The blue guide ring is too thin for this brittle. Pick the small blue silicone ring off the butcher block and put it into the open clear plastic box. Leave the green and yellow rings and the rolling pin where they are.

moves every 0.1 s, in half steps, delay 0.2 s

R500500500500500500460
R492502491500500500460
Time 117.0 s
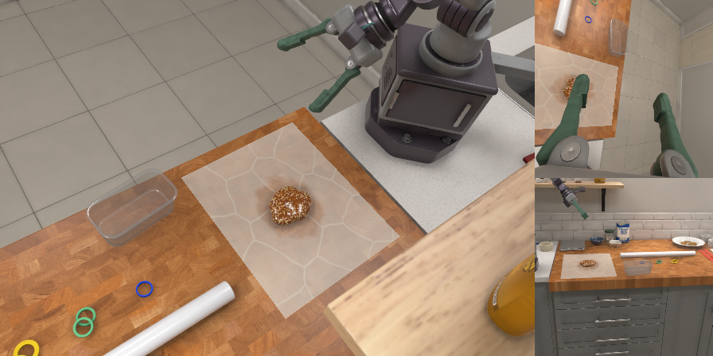C554 R528630391432573492453466581100

R480504478499500499460
R462508459497500497465
R446512441494500497500
R434518428492500497500
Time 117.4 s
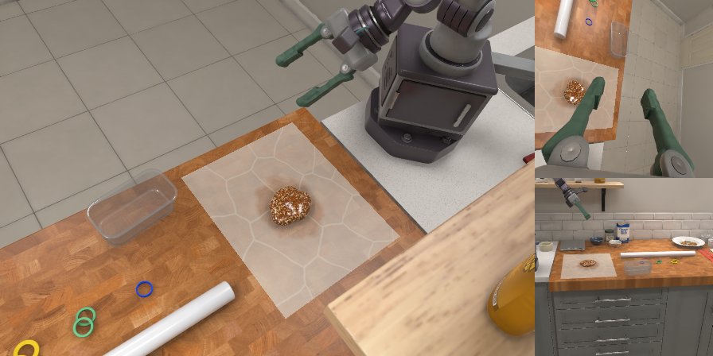C554 R525630388433574491453467582048

R430524423492500497500
R430530423492500497500
R428534425492500497500
R430540426490498498500
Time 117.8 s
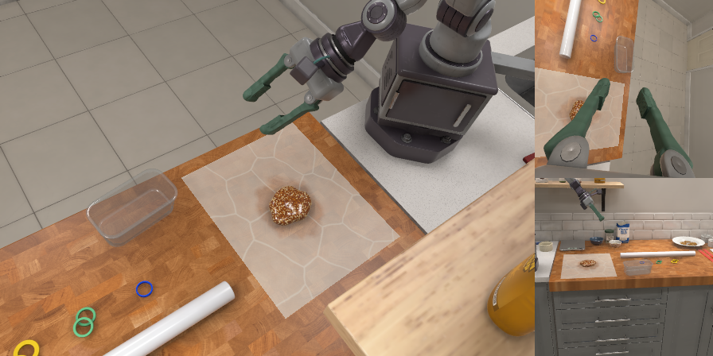C554 R511635373435575488452472583044

R432546426490498498500
R434552428490498498500
R436556431489498500500
R439562434487498501500
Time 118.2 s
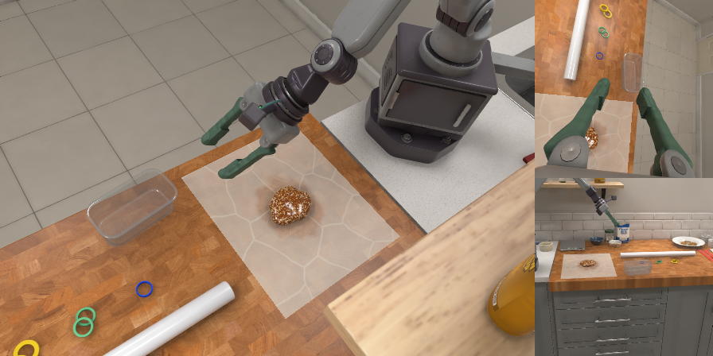C554 R496645357437576483451479585044

R442566437487498501500
R443572441487496501500
R447578443487496501500
R451584447487498501500
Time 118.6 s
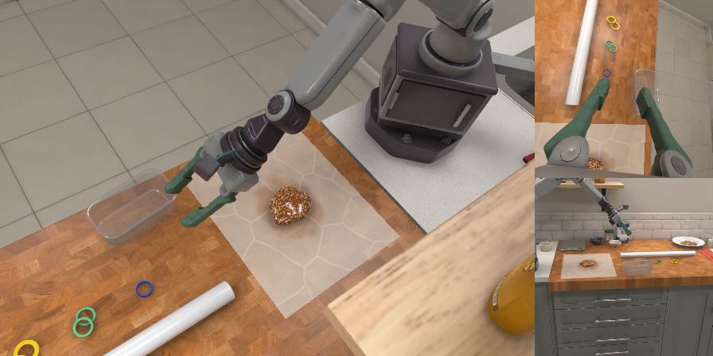C554 R483659344438575476451486586044

R455586451486498502500
R459590459484496504500
R465590465486496505500
R473584473487498507500
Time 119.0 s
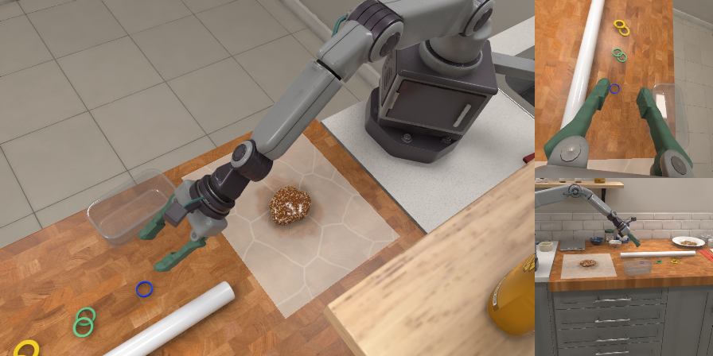C554 R474678334438572468449493586044

R481572479488498505500
R488552487491498505500
R493536493494500505500
R496520498
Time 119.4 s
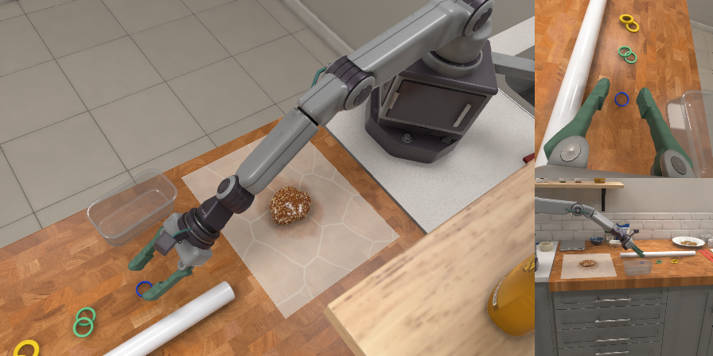C554 R469694329436567462448499585044

R499508499
R499502499499500501500
hold
R500500500
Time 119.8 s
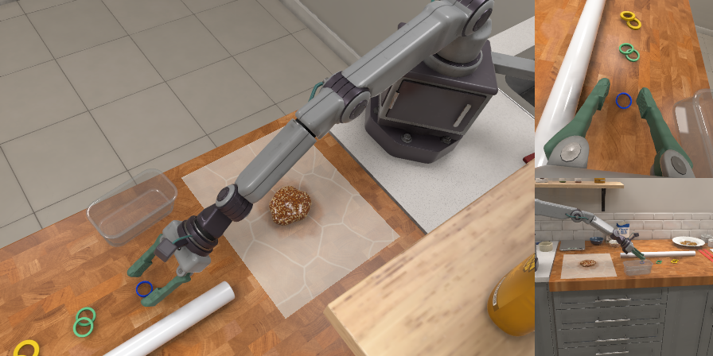C554 R468698328435564460448500585044

hold
hold
hold
R500502503
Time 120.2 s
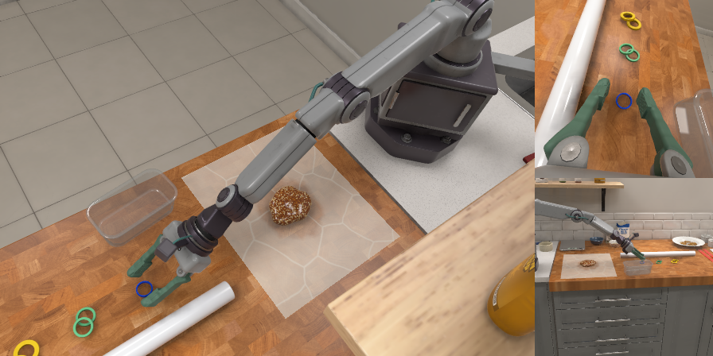C554 R468698328434564460448500585044

R498506504
R498510504
R500512506
R500510506501500499500
R498508507
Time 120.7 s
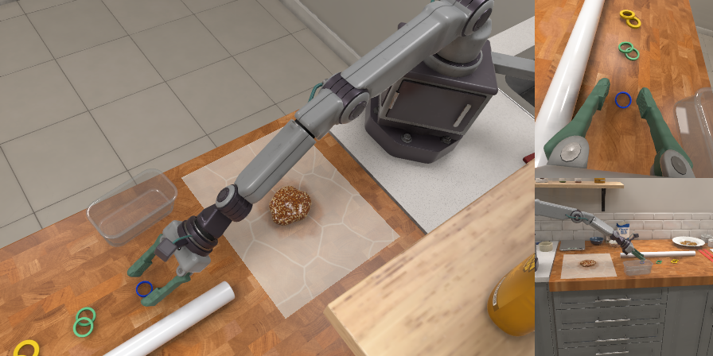C554 R468699329434564460448500585044

R498510504
R500512503
R500510500499500501500
R499508499
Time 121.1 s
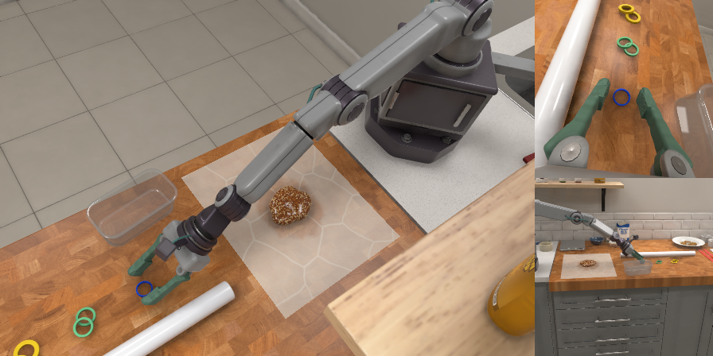C554 R468701330435565461448500585044

R500508500499500501500
R500508500499500501500
R500500500500500500500
R501500501
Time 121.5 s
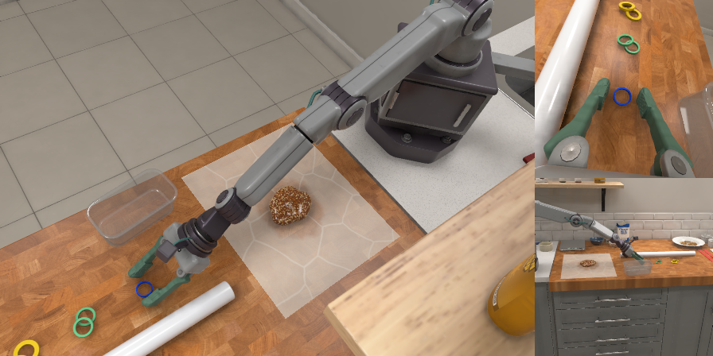C554 R468703330434564460448500585044

hold
hold
hold
hold
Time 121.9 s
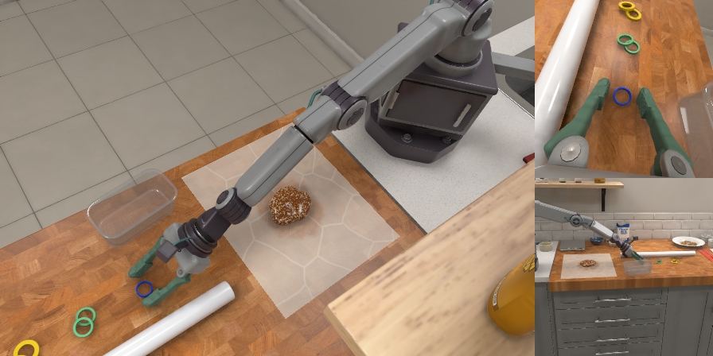C554 R468703330434564460448499586044

R500500500499500501469
hold
hold
hold
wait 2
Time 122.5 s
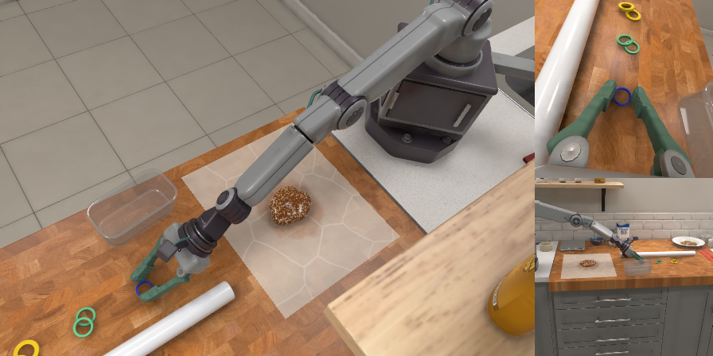C554 R468703330434563460448500586016

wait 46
R499482501501500499500
R498464504502504496500
R495446515502512490500
R493436531501522486500
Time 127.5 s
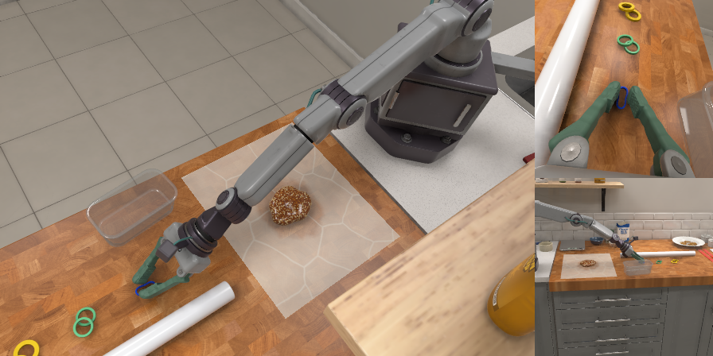C554 R468702330434564460448500585013

R494436544498528483500
R497446547497532481500
R494460549495534483500
R491472552495534486500
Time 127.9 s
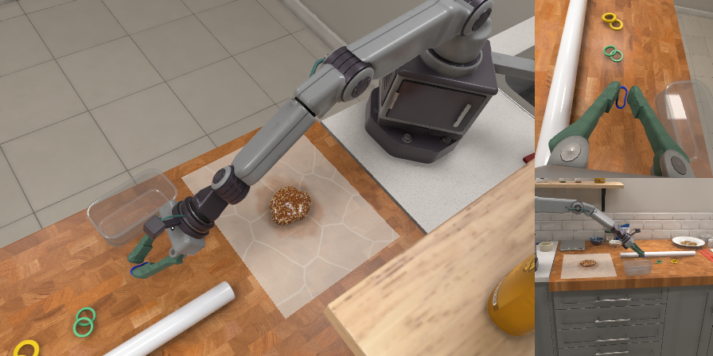C554 R466689336435570469461504592013

R488482552495534486500
R487490550494534484500
R488496549492532486500
R488498549491534487500
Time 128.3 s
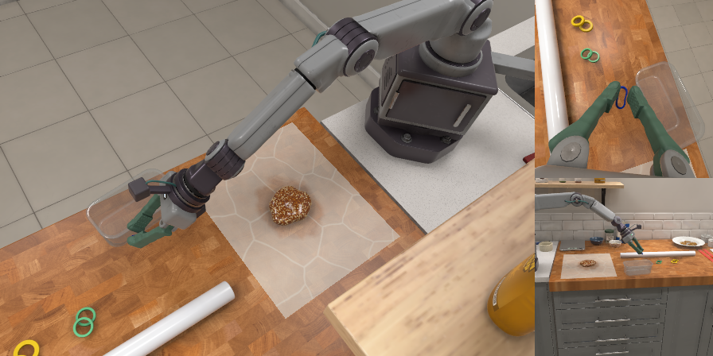C554 R465682345437575481483511598013

R489500548491534487500
R490502545491532487500
R490506545491532487500
R493508542491530487500
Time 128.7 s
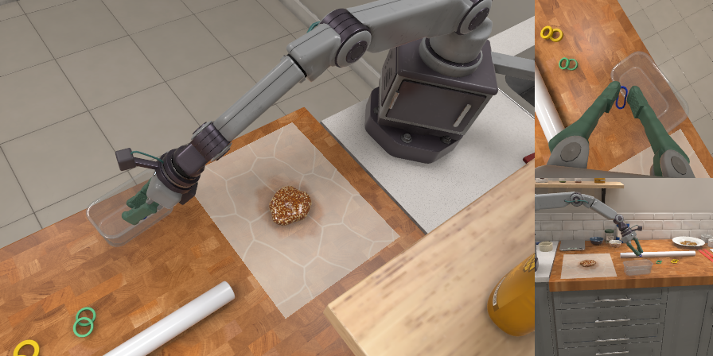C554 R462681357442581492512518598013

R496506534492526488500
R497504527493522490500
R499504520495516494500
R499504514496510496500
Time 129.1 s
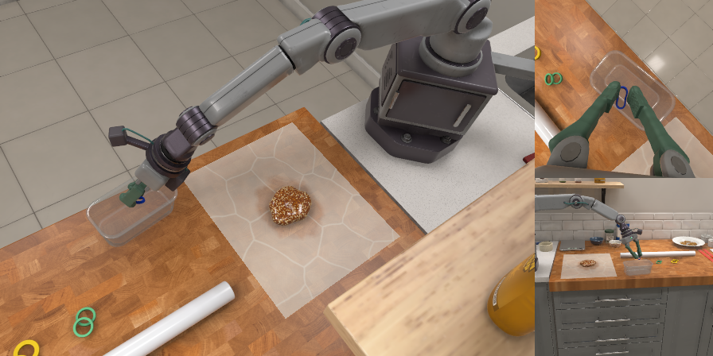C554 R460683365448586498533522592013

hold
hold
R500500500500500500500
hold
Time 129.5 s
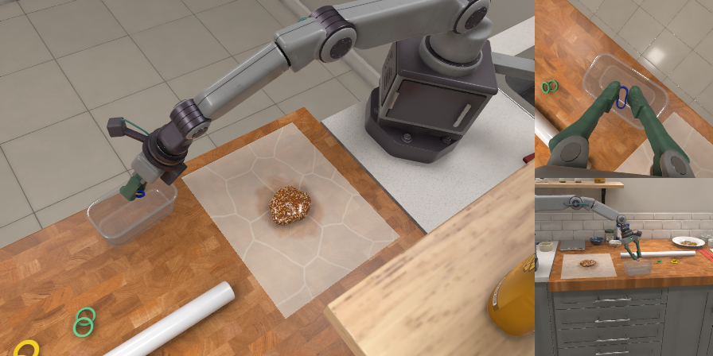C554 R460683369452588500543524587013

R500502500
R499514499
R497528497497498500500
R497546497
R499558499497498500500
R500558500
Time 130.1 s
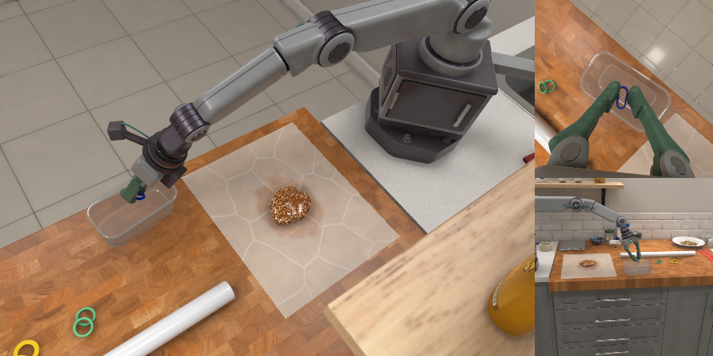C554 R460686369453588499543525587013

R501546501
R501534501
R500522500
R501512499
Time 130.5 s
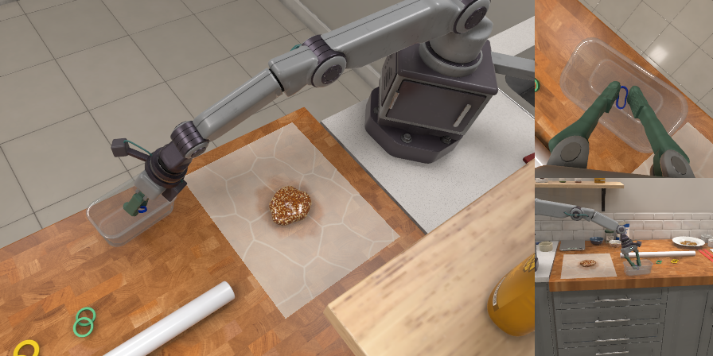C554 R460698369453588497542525587013

hold
R500500500
hold
R500500500499500499521
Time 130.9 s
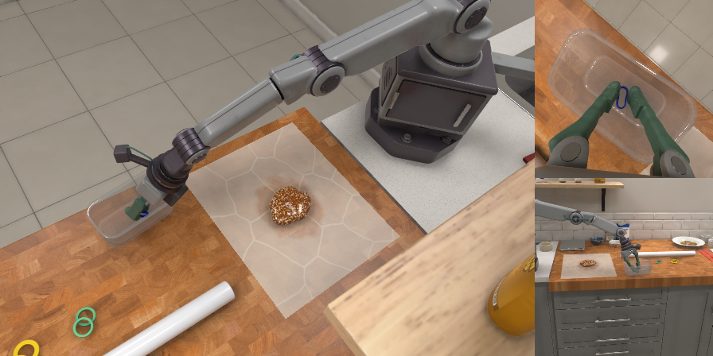C554 R460701369453588497542525587013

hold
R500500500500500500500
hold
R500496500
R497480500
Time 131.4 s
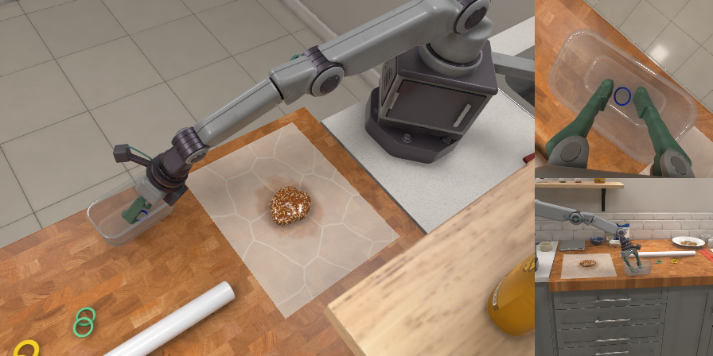C554 R460701369453588497543526587034

R497460500
R500432500501500499500
R507412502502500496500
R525410510503500492500
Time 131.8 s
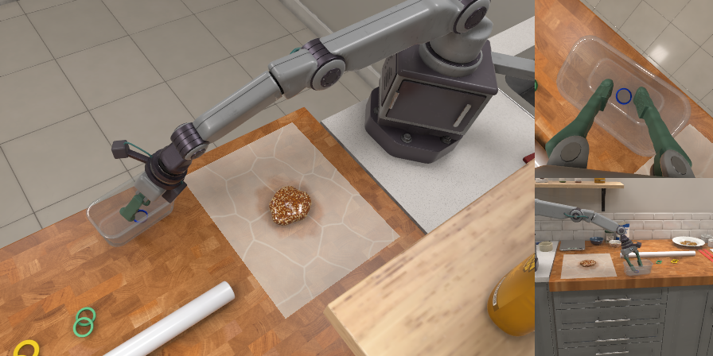C554 R460697369453588497542526587034

R543420520506500489500
R550438525508500488500
R550452525508498488500
R542468522506498489500
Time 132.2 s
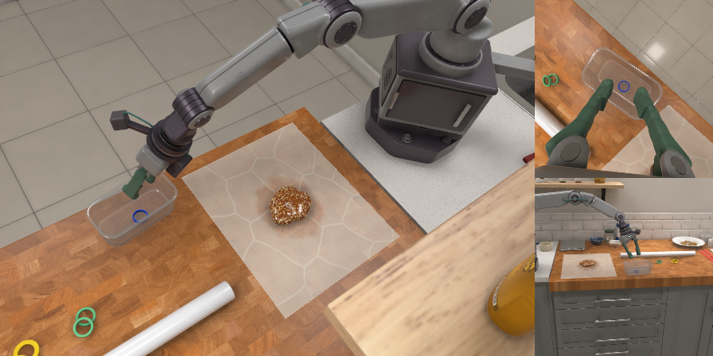C554 R465678371457590499543522587034

R529480514503500492500
R515492508
R506498503
hold
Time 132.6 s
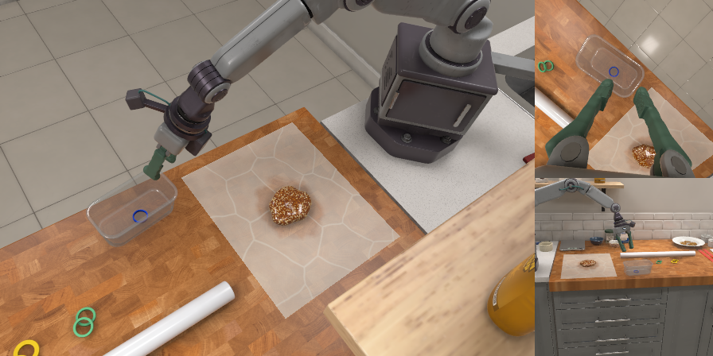C554 R473671374463593502544516589034

hold
hold
hold
hold
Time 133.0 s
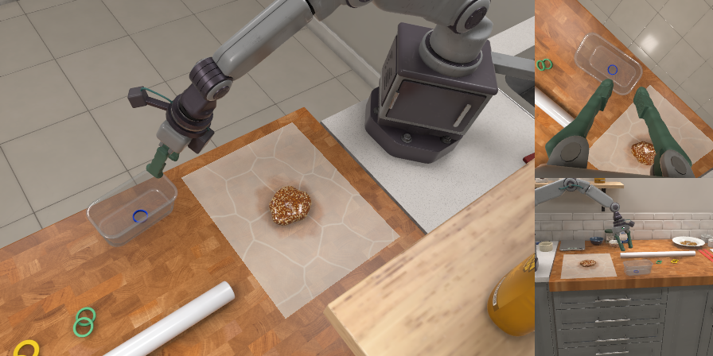C554 R474670375464593502544515588034

hold
hold
hold
hold
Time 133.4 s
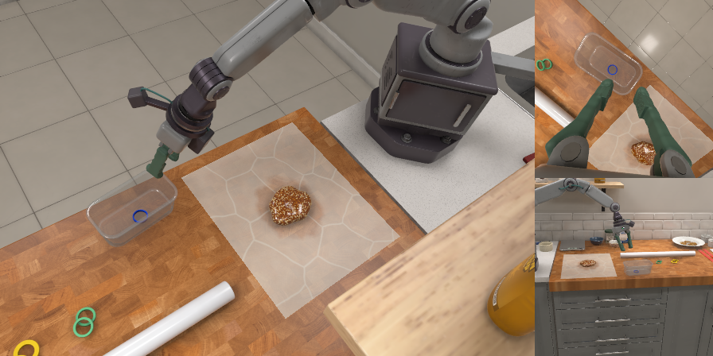C554 R474670375464593502544515588034

done
